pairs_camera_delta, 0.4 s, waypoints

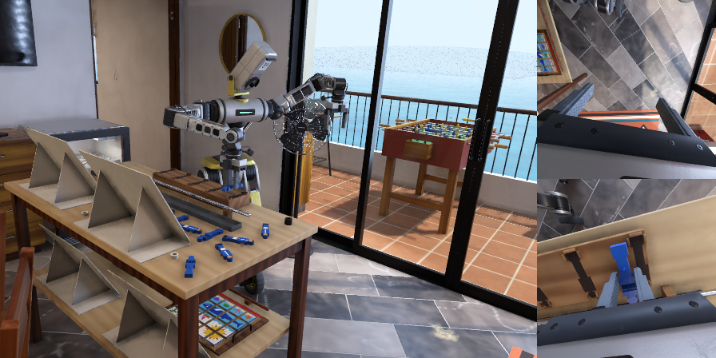R -150 26 1712, -5 96 28, 76 22 -61, 27. L 336 -266 2078, -5 96 28, 82 -12 56, 110. Base. Camera 610, 5 -96 -29

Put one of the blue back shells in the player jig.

R: position x=+22 y=+27 z=-9 rotation rx=+0.0 ry=+0.0 rz=+0.1 grip=-27 | L: position x=+0 y=+0 z=+0 | base forward=+0 left=+0 turn_left=+0.0
